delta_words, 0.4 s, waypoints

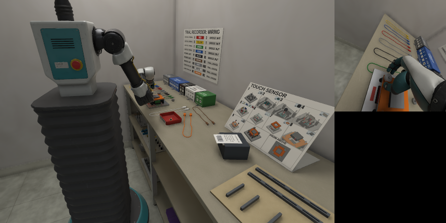R -160 457 1372, 1 100 -1, -15 1 99, 32, tips 15 23 125, 24 70 126, 7 70 125, -10 40 66, -22 39 60. Base. Camera 534, 0 41 91, 100 1 0

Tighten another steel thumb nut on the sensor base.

R up 1 ccw 46t499500500r500500500l500500500 B500500500
